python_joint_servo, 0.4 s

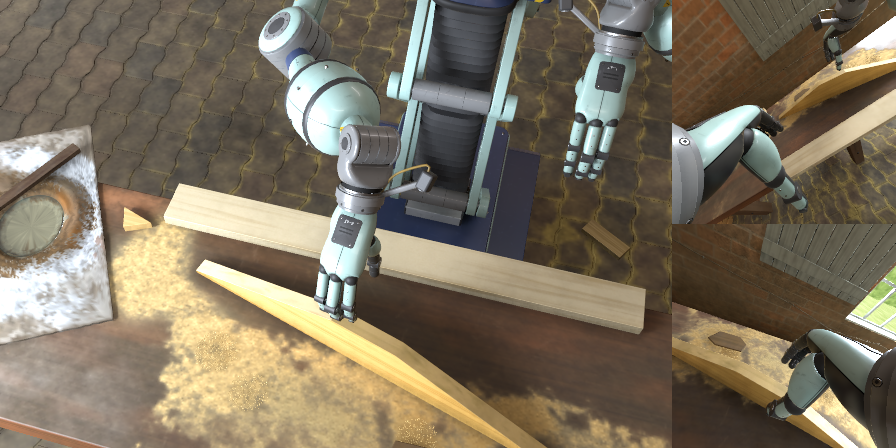R joints 77 7 -54 59 34 -81 55, 751 -44 169, 3 16 -99, 97 -22 0, 64, tips 15 7 125, 21 87 125, 4 86 125, -12 87 122. L joints 80 53 -52 129 67 -105 64, 475 209 267, 0 0 -100, -100 0 0, 96, tips 15 12 123, 21 -106 124, 4 -106 125, -13 -107 122. Torso joints 346. Camera 1289 66 1163, -54 -15 -83, -26 96 0
right.servo_j([1.338, 0.124, -0.947, 1.022, 0.595, -1.406, 0.965])
right.gripper.move(0.064)
right.move_thumb(0.015, 0.007, 0.125)
right.move_index(0.021, 0.087, 0.125)
right.move_middle(0.004, 0.086, 0.125)
right.move_ring(-0.012, 0.087, 0.122)
left.servo_j([1.403, 0.919, -0.902, 2.251, 1.175, -1.827, 1.115])
left.gripper.move(0.096)
left.move_thumb(0.015, 0.012, 0.123)
left.move_index(0.021, -0.106, 0.124)
left.move_middle(0.004, -0.106, 0.125)
left.move_ring(-0.013, -0.107, 0.122)
torso.move(0.346)

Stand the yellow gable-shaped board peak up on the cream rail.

right.servo_j([1.340, 0.042, -0.948, 0.852, 0.556, -1.296, 0.994])
right.gripper.move(0.065)
